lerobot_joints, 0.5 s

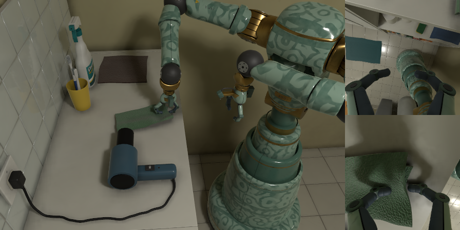R joints -48 116 23 116 83 -52 -100, 345 -299 -1, 8 -6 -100, -84 54 -10, 21, tips 0 -20 81, 0 12 85. L joints 106 16 -90 111 -87 85 -31, 340 -50 141, 12 -9 -99, -59 -81 0, 32, tips 0 22 85, 0 -21 85. Torso joints 321. Camera 924 237 719, -55 -49 -68, -66 75 0
{"right_j1.pos": -47.7, "right_j2.pos": 116.4, "right_j3.pos": 22.6, "right_j4.pos": 116.2, "right_j5.pos": 82.8, "right_j6.pos": -52.1, "right_j7.pos": -99.6, "right_grip.pos": 25, "right_thumb_x.pos": 0.0, "right_thumb_y.pos": -19.8, "right_thumb_z.pos": 81.4, "right_index_x.pos": 0.0, "right_index_y.pos": 11.8, "right_index_z.pos": 84.6, "left_j1.pos": 105.9, "left_j2.pos": 16.2, "left_j3.pos": -90.1, "left_j4.pos": 110.5, "left_j5.pos": -87.3, "left_j6.pos": 84.5, "left_j7.pos": -31.3, "left_grip.pos": 39, "left_thumb_x.pos": 0.0, "left_thumb_y.pos": 21.8, "left_thumb_z.pos": 84.9, "left_index_x.pos": 0.0, "left_index_y.pos": -21.4, "left_index_z.pos": 84.8, "t1.pos": 320.6}

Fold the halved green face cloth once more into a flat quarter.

{"right_j1.pos": -48.6, "right_j2.pos": 116.8, "right_j3.pos": 22.7, "right_j4.pos": 115.5, "right_j5.pos": 83.0, "right_j6.pos": -51.5, "right_j7.pos": -99.8, "right_grip.pos": 0, "right_thumb_x.pos": 0.0, "right_thumb_y.pos": -0.1, "right_thumb_z.pos": 75.4, "right_index_x.pos": 0.0, "right_index_y.pos": -12.0, "right_index_z.pos": 67.6, "left_j1.pos": 106.0, "left_j2.pos": 16.2, "left_j3.pos": -90.1, "left_j4.pos": 110.6, "left_j5.pos": -87.3, "left_j6.pos": 84.6, "left_j7.pos": -31.2, "left_grip.pos": 39, "left_thumb_x.pos": 0.0, "left_thumb_y.pos": 21.9, "left_thumb_z.pos": 84.7, "left_index_x.pos": 0.0, "left_index_y.pos": -21.2, "left_index_z.pos": 84.7, "t1.pos": 320.4}
